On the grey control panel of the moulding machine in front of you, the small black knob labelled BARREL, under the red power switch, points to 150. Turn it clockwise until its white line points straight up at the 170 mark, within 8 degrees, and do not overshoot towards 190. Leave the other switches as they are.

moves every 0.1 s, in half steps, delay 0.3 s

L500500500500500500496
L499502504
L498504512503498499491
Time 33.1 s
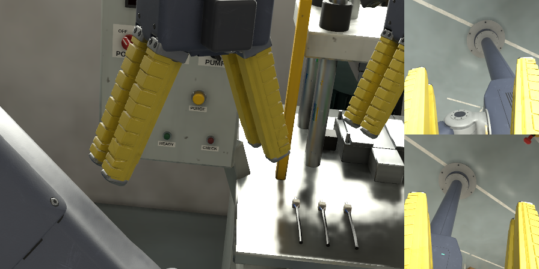C524 R566573429500600500590500543110e644542453 L503562372500600500590500544110e436502318

L497508522507498498500
L496510530509498497495
L494514538509498497500
L492516544512496496495
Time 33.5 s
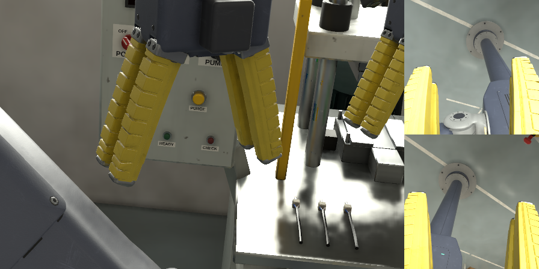C524 R566573429500600500590500543110e644542453 L503563374501600502589499545102e436502319

L492518550515496494500e489514509
L490520554516496495495
L490522560518496496500
L491522565519494494494
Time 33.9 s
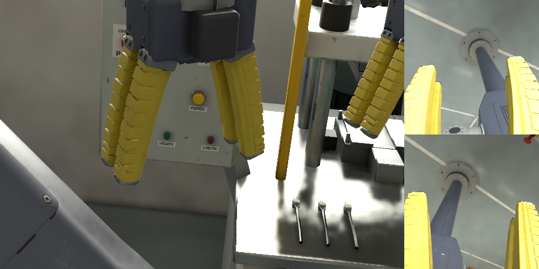C524 R566573429500600500590500543110e644542453 L502566383503599510588493546093e434505322

L491524571522494492500
L489526577522494492495e487526521
L488528580523494493500e488526523
L489528583526494492494e487530525
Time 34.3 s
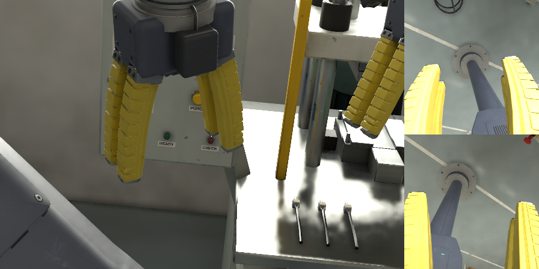C524 R566573429500600500590500543110e644542453 L499571396507597522586483548083e431509325

L486528586526494492500
L483528589526492492494
L482532591527492490500
L482534593528492491495
